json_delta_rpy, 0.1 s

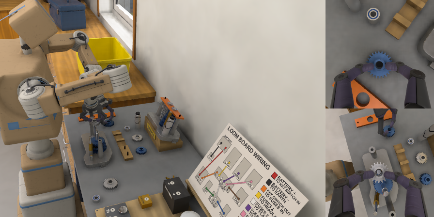R 270 -19 1011, 14 39 -91, 94 -34 0, 19, tips 0 -20 131, 0 16 131. L 379 153 874, 25 -32 -91, -78 -63 0, 23, tips 0 20 130, 0 -20 131. Base. Camera 42 -1302 1865, 36 78 -51, 92 -38 7

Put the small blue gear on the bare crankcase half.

{"right": {"position": {"x": -0.6, "y": 0.7, "z": -6.7}, "grip": 0.04}, "left": {"grip": 0.16, "thumb": {"thumb_x": 0.0, "thumb_y": -1.0, "thumb_z": 0.1}, "index": {"index_x": 0.0, "index_y": -2.6, "index_z": -0.1}}}
